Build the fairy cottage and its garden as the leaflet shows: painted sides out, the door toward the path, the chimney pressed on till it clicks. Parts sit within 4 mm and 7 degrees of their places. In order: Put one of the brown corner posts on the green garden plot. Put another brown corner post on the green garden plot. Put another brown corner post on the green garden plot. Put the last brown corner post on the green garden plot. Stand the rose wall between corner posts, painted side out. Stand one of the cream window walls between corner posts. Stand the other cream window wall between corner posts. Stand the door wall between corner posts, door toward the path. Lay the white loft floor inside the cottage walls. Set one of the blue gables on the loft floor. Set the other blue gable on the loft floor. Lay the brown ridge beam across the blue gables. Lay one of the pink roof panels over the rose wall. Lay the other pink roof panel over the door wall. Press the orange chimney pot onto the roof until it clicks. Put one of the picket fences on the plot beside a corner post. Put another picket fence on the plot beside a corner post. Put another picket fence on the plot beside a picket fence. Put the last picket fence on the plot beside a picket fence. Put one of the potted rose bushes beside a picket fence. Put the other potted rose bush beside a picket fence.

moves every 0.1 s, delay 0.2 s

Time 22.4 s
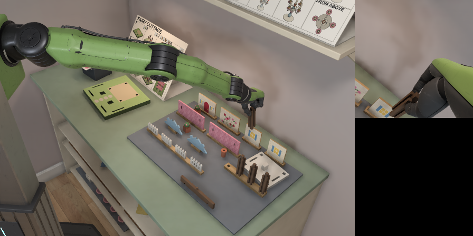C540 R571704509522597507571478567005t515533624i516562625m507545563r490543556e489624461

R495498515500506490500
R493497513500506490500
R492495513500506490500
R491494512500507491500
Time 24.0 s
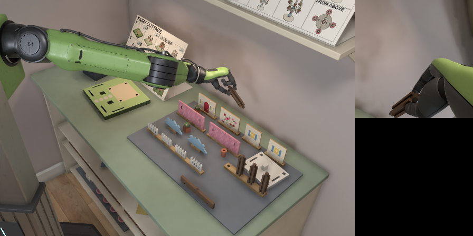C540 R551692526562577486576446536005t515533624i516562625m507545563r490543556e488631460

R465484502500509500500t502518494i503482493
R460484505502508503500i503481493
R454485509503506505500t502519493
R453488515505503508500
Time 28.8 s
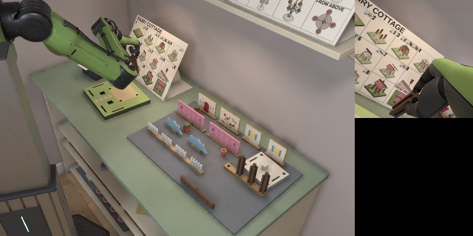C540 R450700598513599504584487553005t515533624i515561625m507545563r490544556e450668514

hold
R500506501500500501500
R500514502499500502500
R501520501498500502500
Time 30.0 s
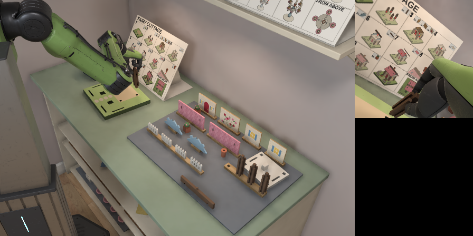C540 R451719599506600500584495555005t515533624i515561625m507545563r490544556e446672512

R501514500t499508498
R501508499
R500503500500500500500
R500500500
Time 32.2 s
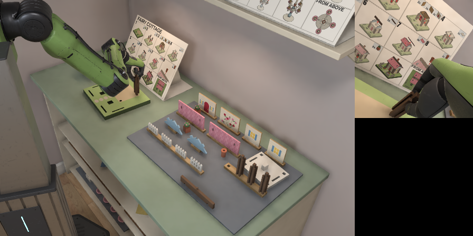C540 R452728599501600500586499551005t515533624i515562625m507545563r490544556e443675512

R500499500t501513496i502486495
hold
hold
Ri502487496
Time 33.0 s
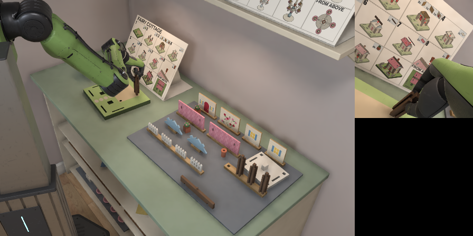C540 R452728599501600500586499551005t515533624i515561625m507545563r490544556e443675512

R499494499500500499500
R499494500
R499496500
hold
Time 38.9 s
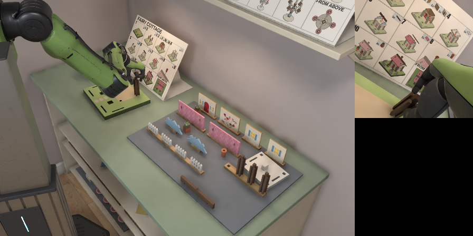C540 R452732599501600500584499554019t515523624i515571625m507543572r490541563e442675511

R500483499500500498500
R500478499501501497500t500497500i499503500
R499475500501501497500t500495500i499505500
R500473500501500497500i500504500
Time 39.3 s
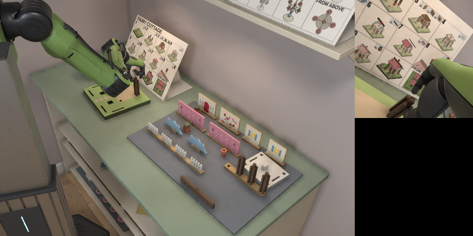C540 R452726598503600501584497554020t515523624i515571625m507544574r490540566e444674511

R505472497500500495500
R512474490500502493500
R524485479499503492500
R534497471497504491500
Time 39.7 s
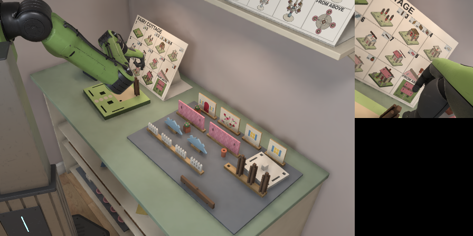C540 R454715597510600502584491553026t514518624i515575625m507544574r490540566e448671511

R539504467496505490500
R540505466496505490500
R540504466496504490500
R540503466496504489500
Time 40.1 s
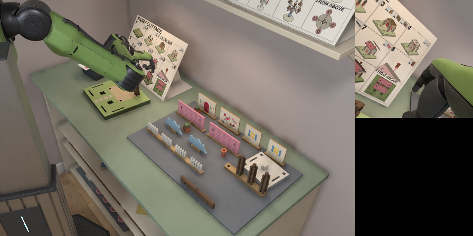C540 R469713585523597497585481549027t514518624i515575625m507544574r490540566e458664505

R540501466497503489500
R541499466497502489500
R542500468497501489500
R543501471497499491500
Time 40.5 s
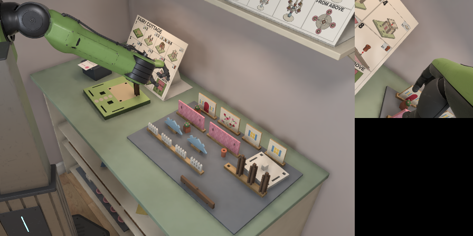C540 R486714570538592491584470546027t514518624i515575625m507544574r490540566e468652497

R544504475497497493500
R545506478498496495500
R543510481499496499500
R539512485500496502500
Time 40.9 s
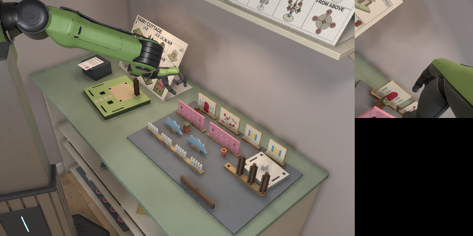C540 R505715558549586489578462549027t514518624i515575625m507544574r490540566e476638495

R535511487500496504500
R533509487500496504500
R531509487501497506500
R529509487501497507500
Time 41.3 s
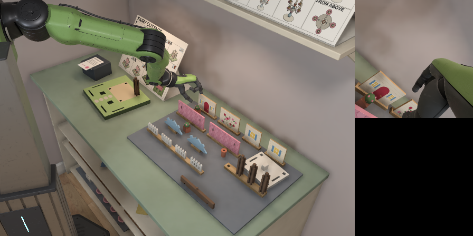C540 R522720552547588492576464554027t514518624i515575625m507544574r490540566e478630495

R527507487501498507500
R526505486500498507500
R525503485500498507500
R524501485501498508500
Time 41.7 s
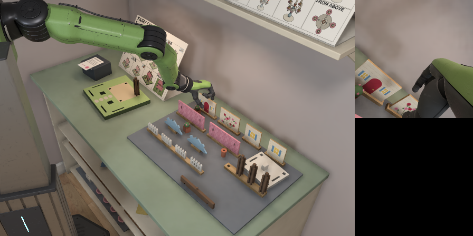C540 R534724547538592494577471557027t514518624i515575625m507544574r490540566e479627495

R521500484501499508500
R519500483501499508500
R518498483501499509500
R517496482501499509500
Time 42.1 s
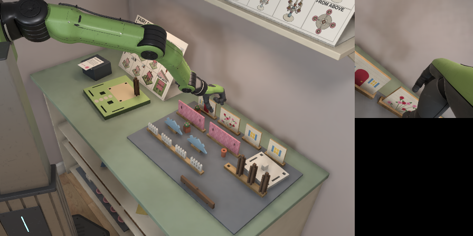C540 R543725540527596496579480558027t514518624i515575625m507544574r490540566e479626494

R516494480501499509500
R514493479501499509500
R512491479501499509500
R511489478501500509500
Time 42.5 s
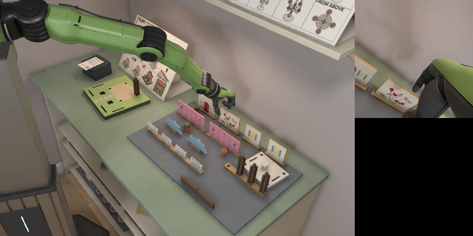C540 R550723532514599498580490559027t514518624i515575625m507544574r490540566e479626492

R509486477500500509500
R508485476500500509500
R506483476501500509500
R504482475501501509500
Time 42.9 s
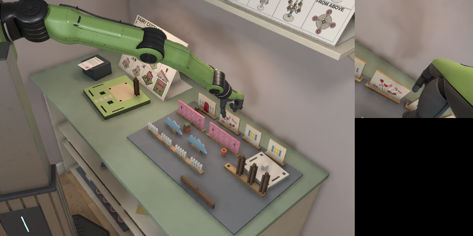C540 R554718523501600499580500560027t514518624i515575625m507544574r490540566e479627490

R502480474500501509500
R500480473500501509500
R498483472499502509500
R496490472499503507500
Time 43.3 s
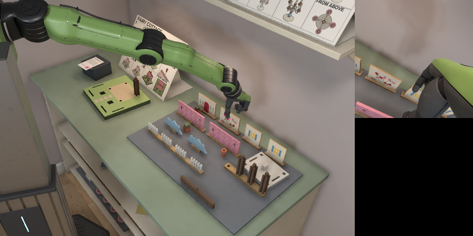C540 R555710512487599500580510559027t514518624i515575625m507544574r490540566e479627487

R496503482499503503500
R496514493499502499500
R498516500499502497500
R499512500
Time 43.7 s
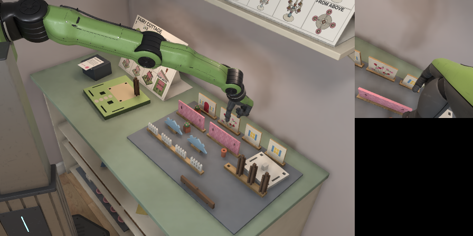C540 R554708502480598499581517556027t514518624i515575625m507544574r490540566e479627484

R499506500499501499500
hold
hold
hold
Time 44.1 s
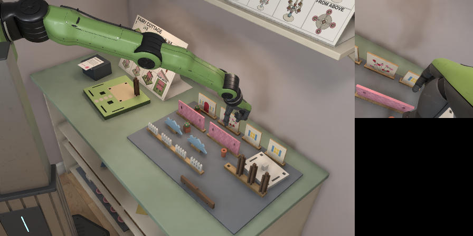C540 R553713503483598498583515554027t514518624i515575625m507544574r490540566e479628483

B495500502
B485500505
B474500508
B463500511
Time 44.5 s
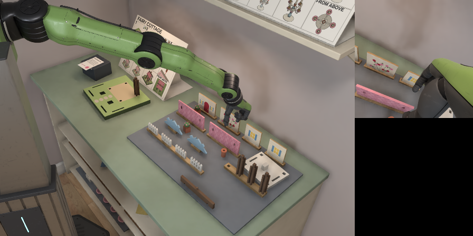C540 R553713502483598498582516554027t514518624i515575625m507544574r490540566e479627483

B453499515
B445499519
B439499519
B435499520
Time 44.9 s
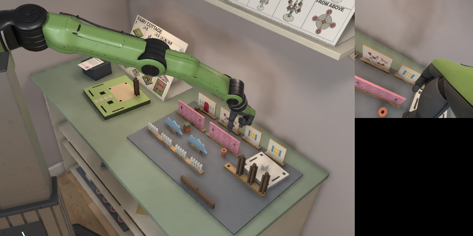C540 R556713493483598497580515558027t514518624i515575625m507544574r490540566e482627473

R500500500 B432499522
B433499522
B434499522
B438499521
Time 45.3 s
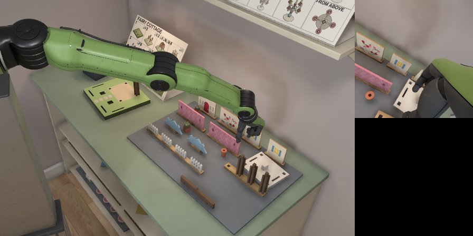C540 R562713478483598497577516562027t514518624i515575625m507544574r490540566e489627454

B444499519
R500500500 B452499515
B461499512
B472499508
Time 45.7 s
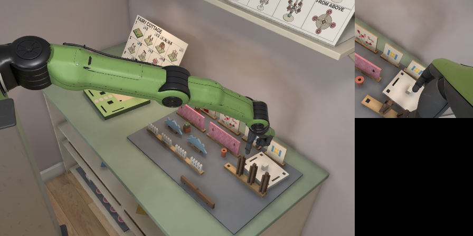C540 R568713466483598496573515567027t514518624i515575625m507544574r490540566e497627437

B484500504
B494500501
hold
hold
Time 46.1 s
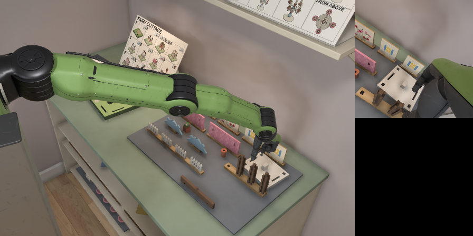C540 R571713460483598495571515568027t514518624i515575625m507544574r490540566e501627428

hold
hold
R500504499500500499500
R499508500500501498500
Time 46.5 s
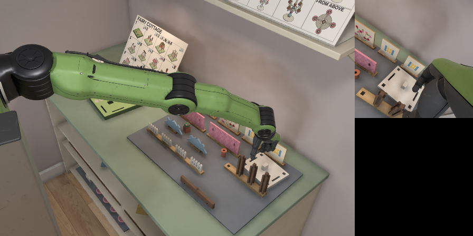C540 R570713461483598495571516568027t514518624i515575625m507544574r490540566e501627428

R499510500499501497500
R499511500499501496500
R499510500500501496500
R499508500500501497500
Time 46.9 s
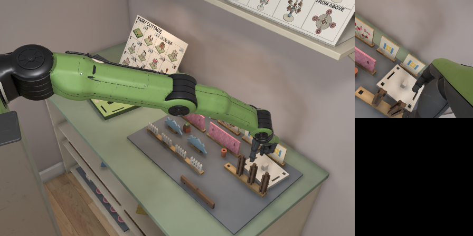C540 R570716461487599495572513568027t514518624i515575625m507544574r490540566e501628427

hold
hold
R500500500
hold
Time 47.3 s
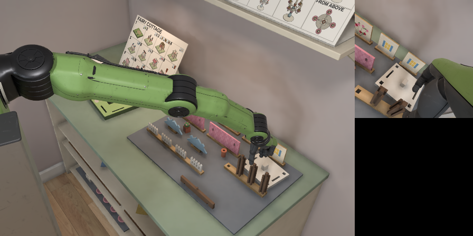C540 R570719461490599495574511567027t514518624i515575625m507544574r490540566e501628427

hold
R500503500500501499500
R499506501500502498500
R498509501501502497500
R499510500501501496500
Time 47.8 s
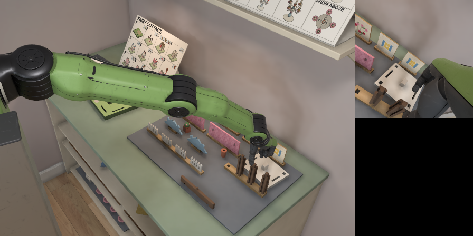C540 R570720461491599495574510566027t514518624i515575625m507544574r490540566e501628427

R499511500502501496500
R499511500502500497500
R500510499502500497500
R500510500502500497500
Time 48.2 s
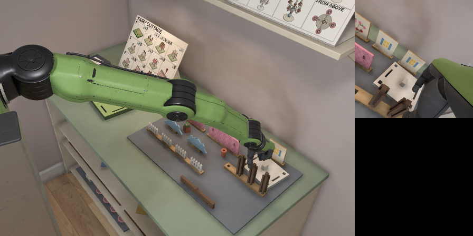C540 R570724461496600497576505565027t514518624i515575625m507544574r490540566e500630426

R499510500502500498500
R499509500502500498500
R499508500502500498500
R499507499
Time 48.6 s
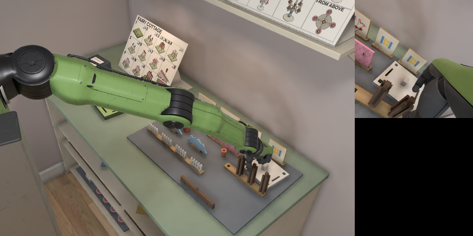C540 R570728461500600500576500565027t514518624i515575625m507544574r490540566e499635424

R500504499501500499500
R500502500
hold
hold
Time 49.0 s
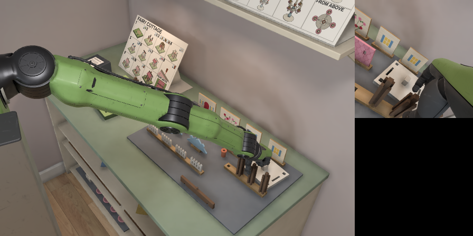C540 R570731461502600502576497565027t514518624i515575625m507544574r490540566e497639424

Rt501506500i500496500
Ri500495500
Rt501506500i500495500
Rt500505500i500495500
Rt500504500i500495500
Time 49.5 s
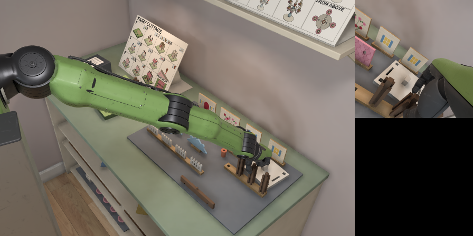C540 R570731461502600502576497565020t515523624i515571625m507544574r490540566e497640424

Rt500504500i500495500
Rt500504500i500495500
Rt500505500i500495500
Rt499504500i500494500
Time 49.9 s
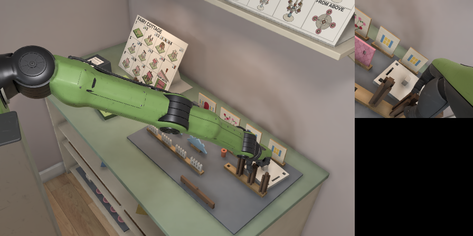C540 R570731461502600502576497565012t516528625i515565626m507544574r490540566e497640424

Rt499505500i500494500
Rt500505498i501495498m500500499
Rt502513496i502488496m500500497r500500498
Rt502520493i503482493r500500497
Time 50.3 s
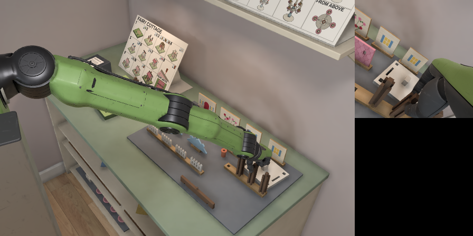C540 R570731461502600502576497565007t515531625i515561626m507544574r490540566e497640424

Rt502520493i503481493m500500497r500500497
Rt502520493i503480492m500500497r500500497
Rm500500497r500500497
Rm500500497r500500497
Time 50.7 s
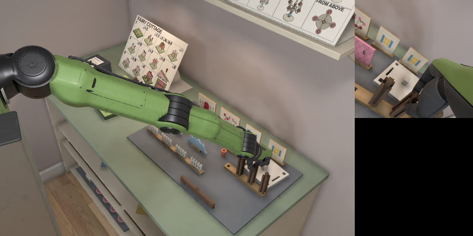C540 R570731461502600502576497565004t515533624i515560625m507544571r490540562e497640424

Rt503520493m500500497r500501497
hold
R500499500m500500497r500501498
R500496500
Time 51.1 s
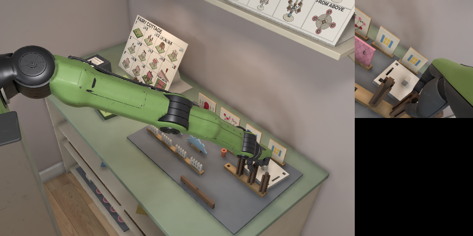C540 R570731461502600502576497565005t515533624i515560625m507544567r490541558e497640424

R501493501499500501500m500500497r500501498
R501491501
R502490501499500502500
R503484502498500503500
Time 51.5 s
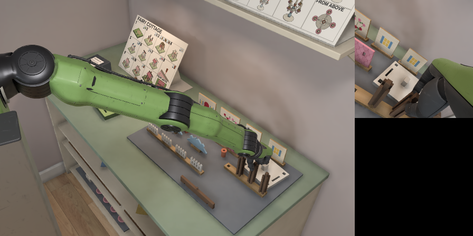C540 R570729461501600501576498565005t515533624i515560625m507544564r490542556e498638424

R503481502497500504500
R503481502498500504500
R502486502499500503500
R501492501499500502500
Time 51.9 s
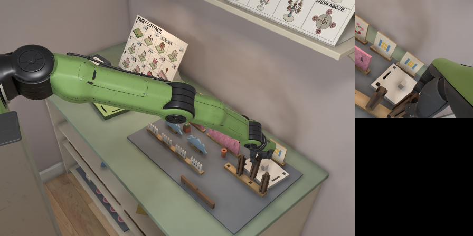C540 R571723462497600498576504565005t515533624i515560625m507544563r490542556e500632425

R500497500
hold
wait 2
R502495500500499501500
R504490500500498502500
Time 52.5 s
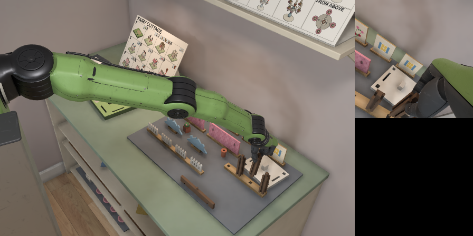C540 R571720462494600497576506565005t515533624i515560625m507544563r490542556e501629427

R505482501500498503500
R505476501501497504500
R505470501501497506500
R504466502501496506500
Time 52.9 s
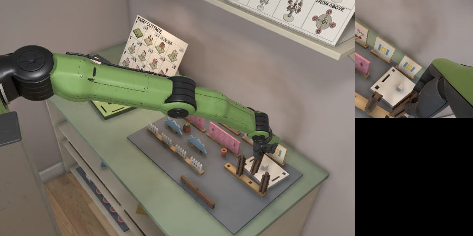C540 R573716462492600497574508566005t515533624i515560625m507544563r490542556e501629428

R504464510501495504500
R504468520503495500500
R505482530505496495500
R507496537506497490500
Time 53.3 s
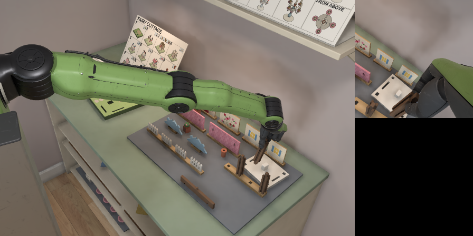C540 R575702464485599498570512571004t515533624i515560625m507544563r490542556e501627431

R507504540506499487500
R506507539506500487500
R504507536506501487500
R503507533505502487500
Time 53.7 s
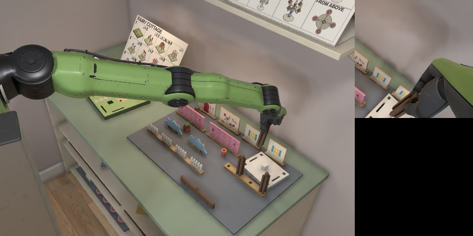C540 R578698479497600505567498574004t515533624i515560625m507544563r490542556e500627436

R502505532505502487500
R500503531504503488500
R498502530504504488500
R497500529504504489500
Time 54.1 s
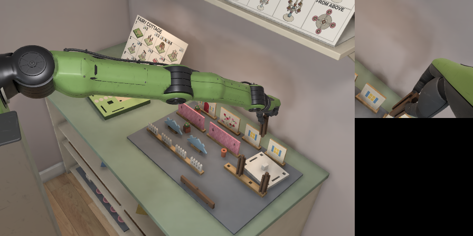C540 R580701494516598513566480572004t515533624i515560625m507544563r490542556e498628440

R495498526503505489500
R494497524502505489500
R492495523502506490500
R491494521502506490500
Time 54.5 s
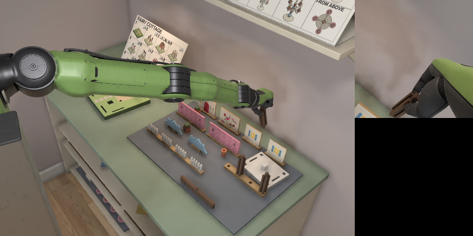C540 R579701506533593516566465566004t516533624i515560625m507544563r490542556e497629443

R490492521502506490500
R488491519502507491500
R487489517502507491500
R486487516501507492500
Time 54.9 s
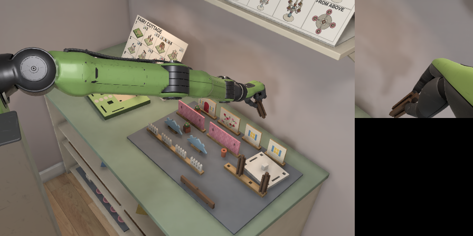C540 R576698515548587515566454559004t516533624i515560625m507544563r490542556e496630446

R484487515501508492500
R481486514501509493500
R480485513501509494500
R479484511501509495500
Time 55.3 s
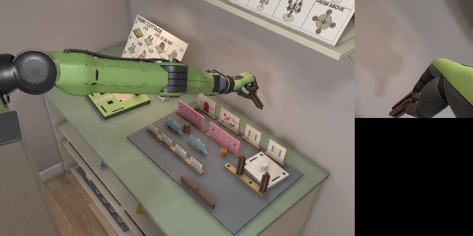C540 R571693522559580510566445551004t516533624i515560625m507544563r490542556e495630449

R477483509500510495500
R476482507500510496500
R473482507500510498500
R470482506500510499500
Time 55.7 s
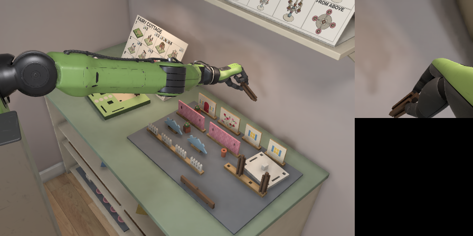C540 R562686526566575502568439541004t516533624i515560625m507544563r490542556e494631451

R468481505500511500500
R466479505499511502500
R463479506499510505500
R459480507500509507500
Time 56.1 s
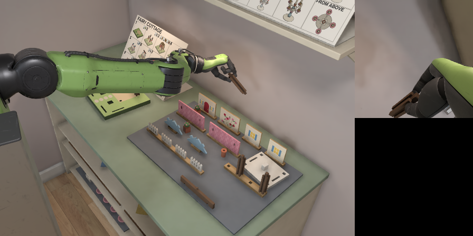C540 R550679529567574493572438530004t516533624i515560625m507544563r490542556e492632455

R456480509500508510500
R454480513501506513500
R455483520502501515500
R457486525503497515500
